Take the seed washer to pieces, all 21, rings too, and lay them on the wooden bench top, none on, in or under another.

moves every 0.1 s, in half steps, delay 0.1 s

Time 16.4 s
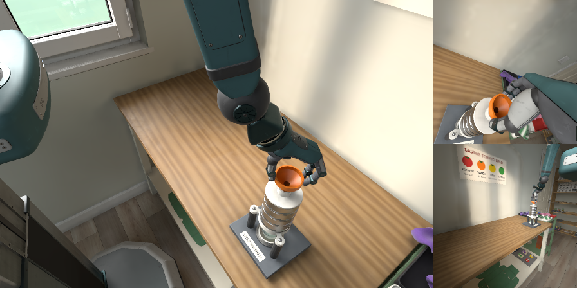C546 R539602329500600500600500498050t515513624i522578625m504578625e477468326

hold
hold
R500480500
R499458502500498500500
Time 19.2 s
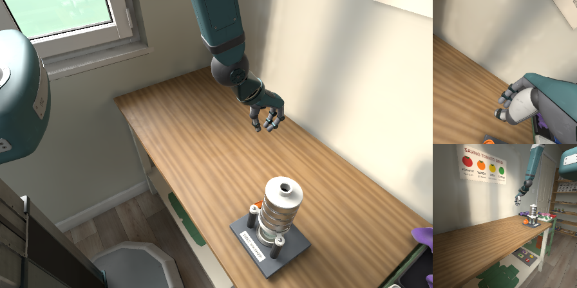C546 R533612378500600500593500536011t515534624i521559626m504560625e478477353

Rt500504500i500494500m500495500
Rt500504500i500494500m500495500
R499498497t500494500i500504500m500507500
R502494488500502500500t500481500i500522499m500520500
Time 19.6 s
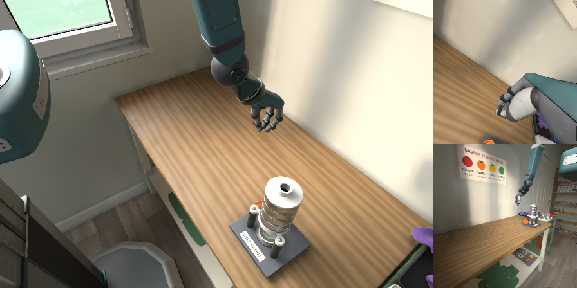C546 R533612378500600500593500536000t516538624i521552626m504554625e478477353

R507488474500506500500t500474500i500529499m500522500
R511480458500510500500i500523499m500519500
R516472445500512500500
R519466431500514500500
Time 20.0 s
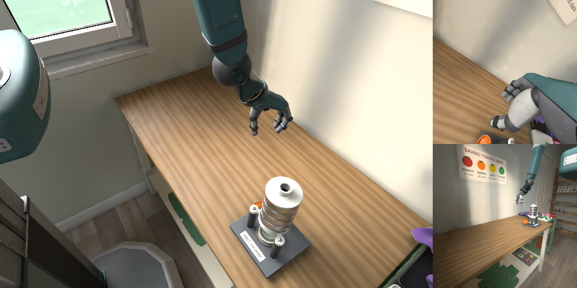C546 R535609372500600500595500531051t516513624i521580625m504579625e478475350

R521466420499518502500
R517474409499520502500
R514482403500520500500
R510494398498520499500
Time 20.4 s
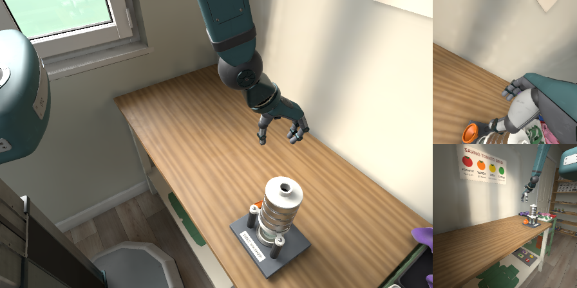C546 R538603355500600500598500519056t515511624i521582625m504582625e476470341

R505500398498520499500
R504504400500520500500
R502508408500520500500
R501526432500514500500
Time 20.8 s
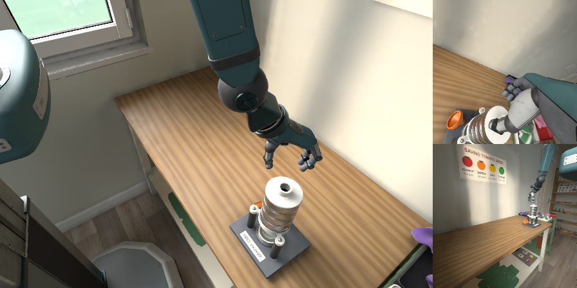C546 R540603336500600500600500504056t515511624i521582625m504582625e477469331

R500544462500508500500
R501546485
R501536494
R501518498
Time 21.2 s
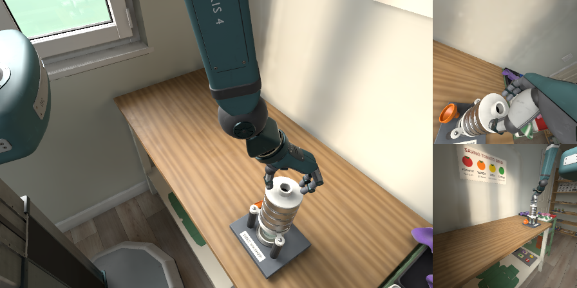C546 R540611329500600500600500499056t515511624i521582625m504582625e481474326

hold
hold
R500502500t500506500i500495500m500495500
R500504500
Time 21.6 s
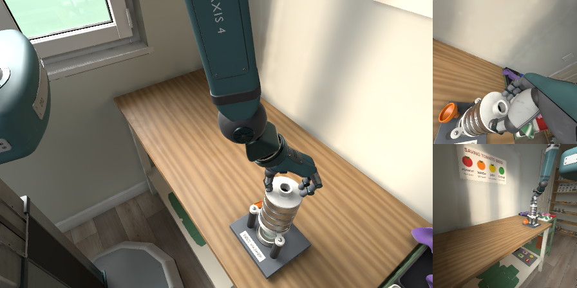C546 R540612329500600500600500499056t515511624i521582625m504582625e482476326

R500504500t500506500i500495500m500495500
Rt500504500i500495500m500495500
Rt499504500m500495500
Ri500496500m500496500
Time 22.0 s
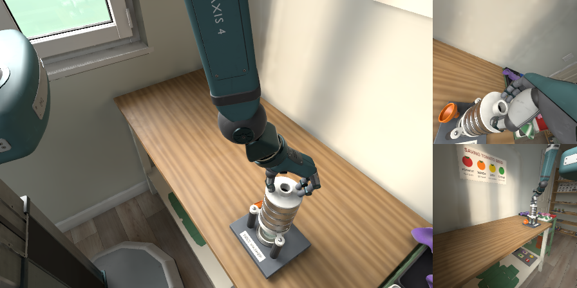C546 R540612329500600500600500499044t516516624i521575625m504575625e482476326

Rt500504500i500496500m500495500
Rt500505500i500496500m500495500
Rt500505500i500496500m500495500
Rt500506500i500496500m500495500
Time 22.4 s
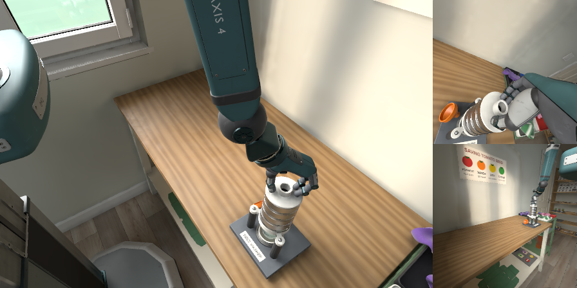C546 R540612329500600500600500499035t515519625i521570625m504569625e482476326

Rt500506500i500496500m500495500
Rt500506499i500496500m500495500
Rt500507499i500496500m500495500
Rt500507500i500496501m500495500
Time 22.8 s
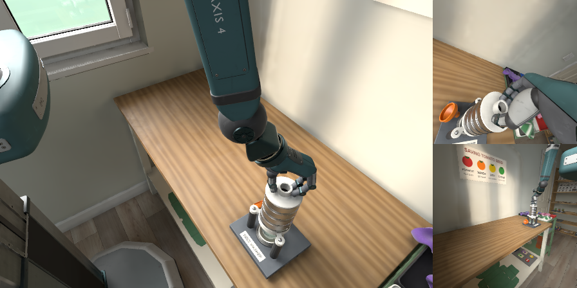C546 R540612329500600500600500499027t515523624i521565625m504564625e482476326

R498500499t500501500i500496500m500501500
R498498499t500502500i500499500m500499500
R498496499t500508498i500496498m500496498
R500492500t501514497i499493497m500494498
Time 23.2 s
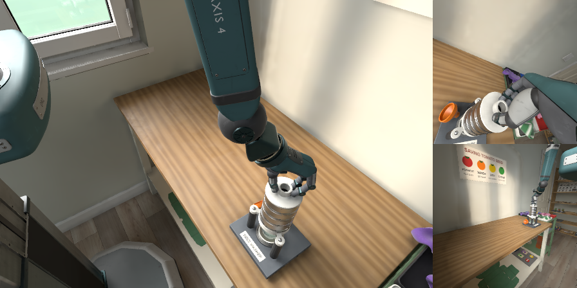C546 R540612329500600500600500499023t515525625i521563625m504562625e482476326

R500490500t501511497i499494498m500496498
R500492500i500494499m501496499
R501494498
R501494498t500509498
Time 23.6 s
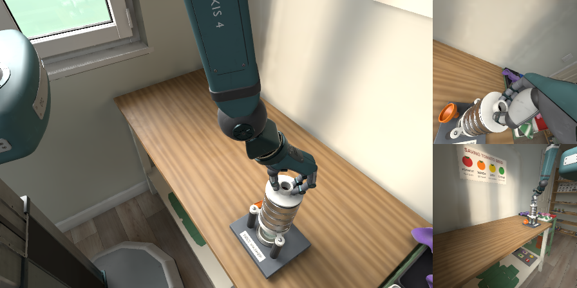C546 R540610329500600500600500499021t515526624i521563625m504562625e481475326

Rm500495498
hold
hold
Rt501510498i499494498
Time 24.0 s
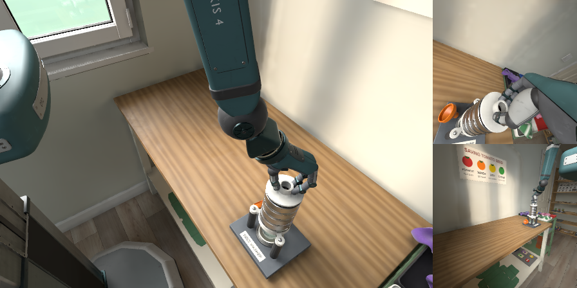C546 R540610328500600500600500499021t515526624i522562625m504561625e481474326

hold
hold
R498486499t501512498i499493498
R498474504
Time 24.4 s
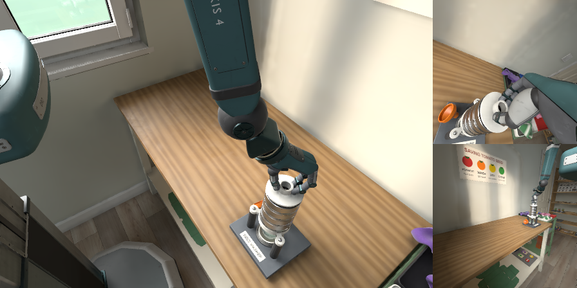C546 R540610328500600500600500499021t515526624i521562625m504561625e481474326

R498466517500496500500t501512497
R495470534500492500500
R495482559500486500500t501512497m500495498
R494496579500482500500
